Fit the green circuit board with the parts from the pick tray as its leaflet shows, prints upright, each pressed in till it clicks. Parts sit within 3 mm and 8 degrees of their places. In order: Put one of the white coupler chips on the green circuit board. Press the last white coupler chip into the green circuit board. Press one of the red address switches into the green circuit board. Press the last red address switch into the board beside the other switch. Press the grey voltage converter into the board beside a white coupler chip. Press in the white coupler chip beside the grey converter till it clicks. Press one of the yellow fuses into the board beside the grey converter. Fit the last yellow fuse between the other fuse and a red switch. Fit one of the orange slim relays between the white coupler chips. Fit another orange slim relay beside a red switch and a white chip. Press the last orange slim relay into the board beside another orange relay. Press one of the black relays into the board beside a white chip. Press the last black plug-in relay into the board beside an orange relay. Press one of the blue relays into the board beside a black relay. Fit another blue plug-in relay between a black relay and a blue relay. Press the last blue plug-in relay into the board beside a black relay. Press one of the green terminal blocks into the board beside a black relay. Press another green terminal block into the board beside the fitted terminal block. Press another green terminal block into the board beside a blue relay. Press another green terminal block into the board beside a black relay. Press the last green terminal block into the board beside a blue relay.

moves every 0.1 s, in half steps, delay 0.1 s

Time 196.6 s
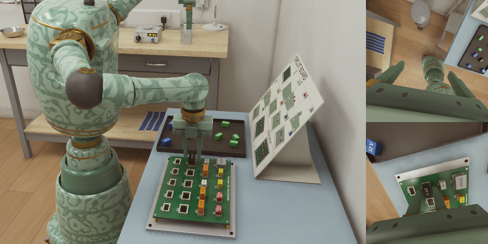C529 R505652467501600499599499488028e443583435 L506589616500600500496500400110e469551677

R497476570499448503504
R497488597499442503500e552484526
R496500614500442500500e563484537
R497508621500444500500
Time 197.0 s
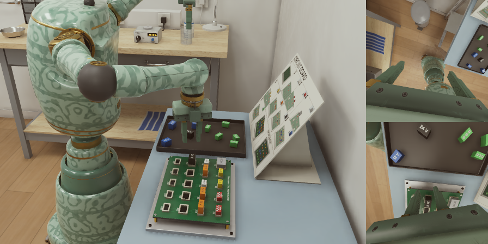C529 R505648484500600498597500526032e449580438 L506589616500600500496500400110e469551677

R494516615501442502500
R495520602501442502500
R497522583503446501500
R497522565502448499500
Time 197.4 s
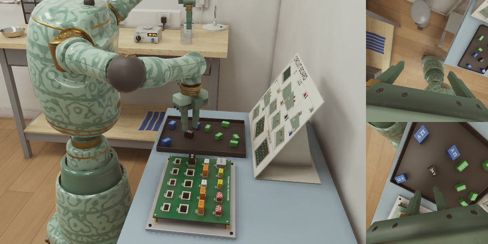C529 R505651507500600498577501564032e464579448 L506589616500600500496500400110e469551677

R497520546502458499500
R497518528500474500500
R500512513500488500500
hold
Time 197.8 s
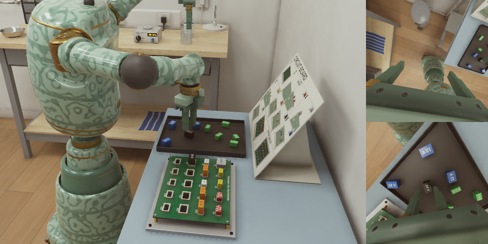C529 R504655516500600498558501582032e471580455 L506589616500600500496500400110e469551677

hold
hold
R498510501
R498520501503500501500
R499526498
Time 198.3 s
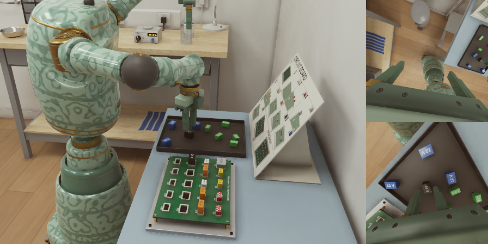C529 R504656516500600499557501582032e472581456 L506589616500600500496500400110e469551677

R499524498500500500500
R500518500
R500510500
R500504500
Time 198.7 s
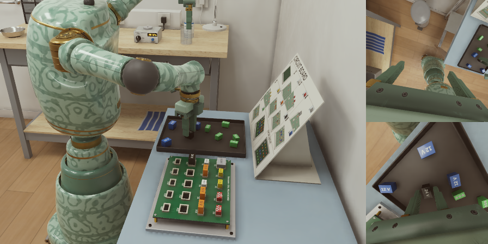C529 R504661516500600499557501582032e472584456 L506589616500600500496500400110e469551677

hold
R498500501
R498500501500500500468
hold
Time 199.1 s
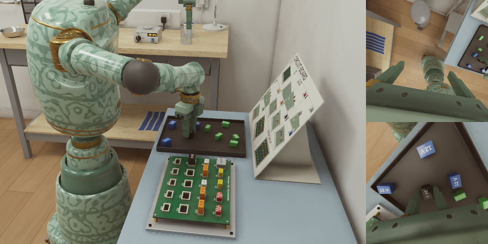C529 R504662516500600499557501582032e472584456 L506589616500600500496500400110e469551677

hold
hold
R499496498
R499488494500504500500
R499478487500508500500
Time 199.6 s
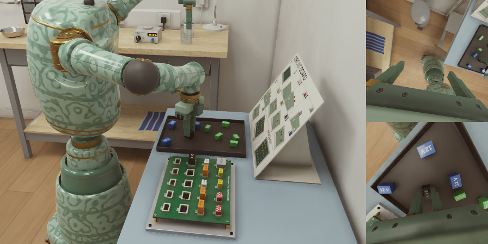C529 R504662515500600499558501582019e472584456 L506589616500600500496500400110e469551677

R497470470500518500500
R497466451500526500500
R496464429500532500500
R494464412500534500500
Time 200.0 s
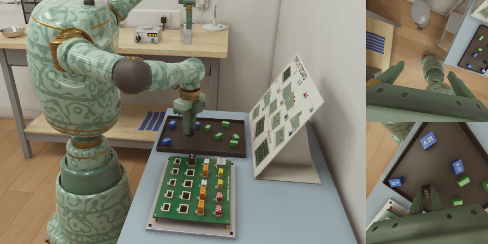C529 R504655507500600500569500572019e467581451 L506589616500600500496500400110e469551677

R495466401500534500500
R495470394500534500500
R496474392498534501500
R495476390498536501500
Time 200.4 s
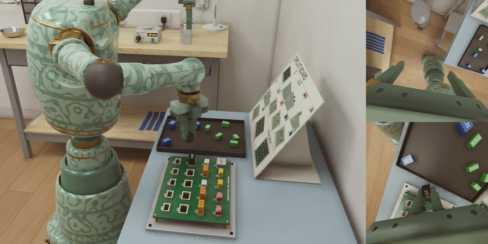C529 R503649486500600500585500552019e453579440 L506589616500600500496500400110e469551677

R494478388498536501500
R496480387497536499500
R496484387499534498500
R496486387500534500500
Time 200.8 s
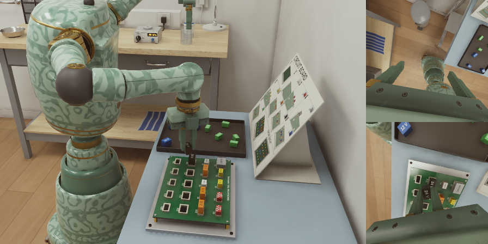C529 R502644462500600500596500528019e438580433 L506589616500600500496500400110e469551677

R495490385498534501500
R497496389498534501500
R495504401497536499500
R497514418497534499500
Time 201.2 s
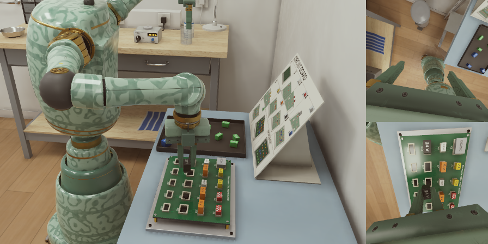C529 R501643438500600500600500503019e430582431 L506589616500600500496500400110e469551677

R499526445497524499500
R500536471498514501500
R500534491
R502522499
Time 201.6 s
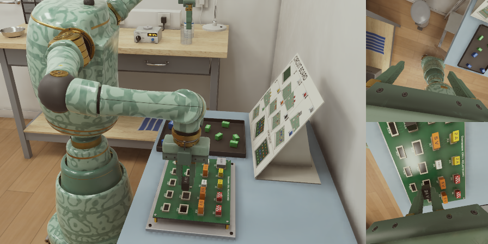C529 R500649428499600499599500487019e429583431 L506589616500600500496500400110e469551677

R500510500
hold
hold
hold
R500506504
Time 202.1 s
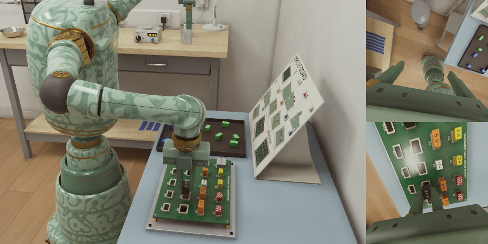C529 R500651428500600499599500487019e430584431 L506589616500600500496500400110e469551677

R499514507501500497500
R500514504
R499510498
R500508496
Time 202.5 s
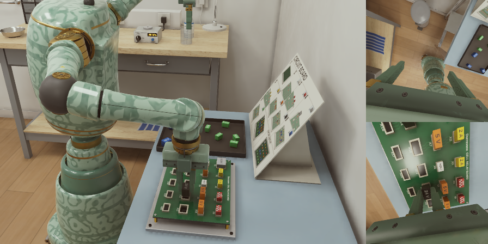C529 R500654429501600499599499487019e429584431 L506589616500600500496500400110e469551677

R499506498
R498504501
R498506501
R500506500
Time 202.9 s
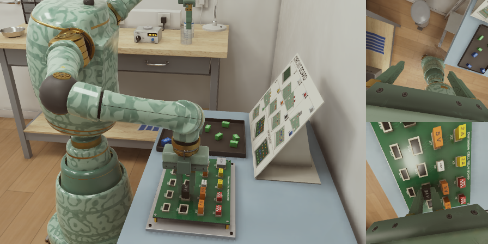C529 R500655429501600499599499487019e430585431 L506589616500600500496500400110e469551677

R500506500
R500514500
R500524500
hold
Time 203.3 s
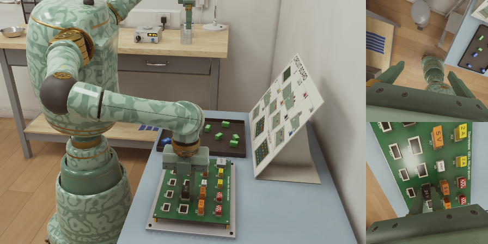C529 R500655429501600499599499487019e430585431 L505589616500600500496500400110e469551677

R500522500501500502500
R500516500
R500510500
R500504500
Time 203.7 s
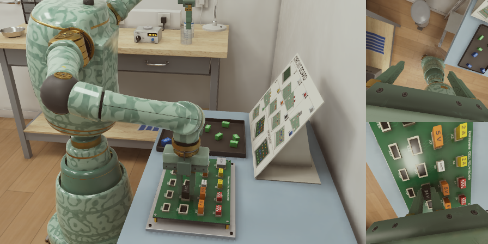C529 R500656429500600499599499487019e430585431 L506589616500600500496500400110e469551677

R500500500
R500498500
R500496500
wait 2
R500496500502500499510
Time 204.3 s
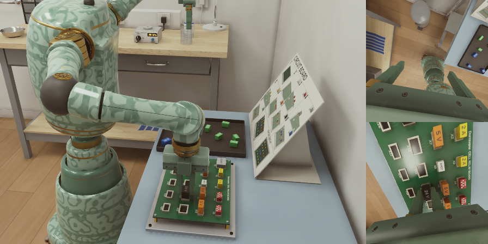C529 R500656429500600499599499487019e430585431 L506589616500600500496500400110e469551677

R500496500502500499509
hold
hold
R500492500
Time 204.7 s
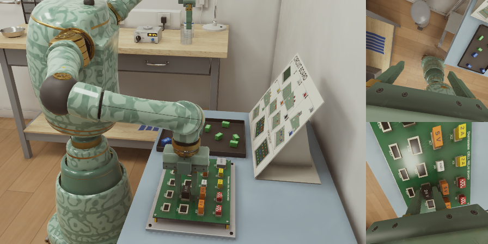C529 R500655429501600499599499487028e430585431 L506589616500600500496500400110e469551677

R498478501
R497466512500502500500
R495462531500504500500
R493466556500506500504
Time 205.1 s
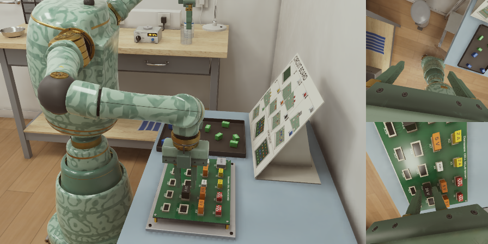C529 R500650430501600499599499486028e429584430 L506589616500600500496500400110e469551677

R491476584501508502500e499490498
R488484601499508503500e510488502
R486490608501508502500
R485496613501508502500
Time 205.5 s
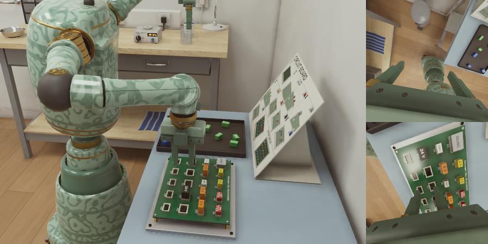C529 R498645449501600499598499480032e429582431 L506589616500600500496500400110e469551677

R485498615500508500500
R487500614500508500500
R487504614503508501500
R485506613503508501500e558488521
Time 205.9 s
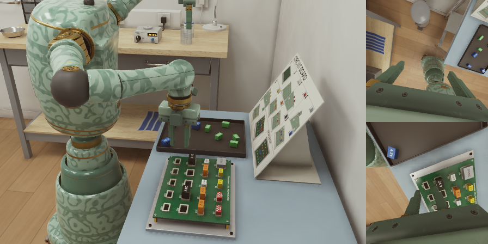C529 R496645473501600498597499474032e436581432 L506589616500600500496500400110e469551677

R485508613500508500500
R487508614500508500500
R488510616503508501500
R485514615503508501500
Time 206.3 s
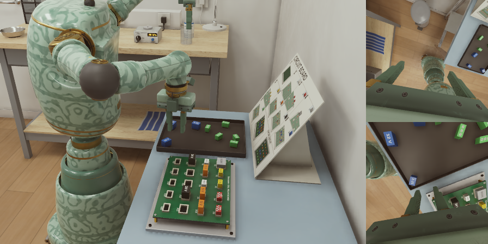C529 R493646497500600498595499469032e450579439 L506589616500600500496500400110e469551677

R485518615502508499500
R488518607502508499500
R489520595502508499500
R490520578502508499500
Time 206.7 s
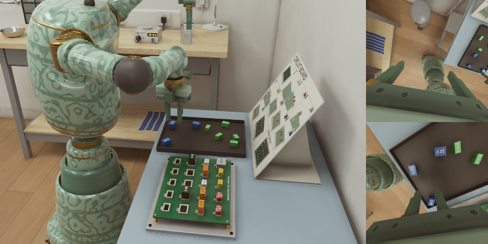C529 R491650520500600499593499463032e468581451 L506589616500600500496500400110e469551677

R492522559502508499500
R495520542
R497518526
R499512512500502500500
